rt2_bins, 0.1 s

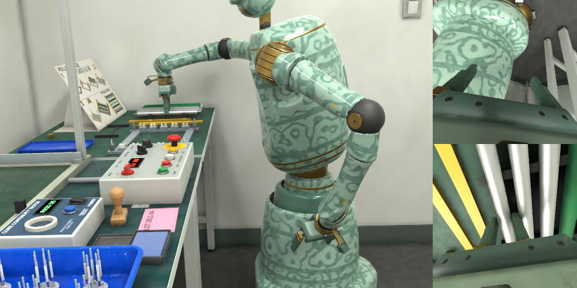R 571 -427 792, 0 0 -100, 2 -100 0, 30. L 28 258 485, 23 -59 -78, 93 37 -1, 110. Base. Camera 216 1593 1165, 7 -97 -25, -100 -6 -4

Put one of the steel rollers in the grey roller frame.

0 128 128 128 128 128 128 220 128 128 128 128 128 128 0 128 128 128
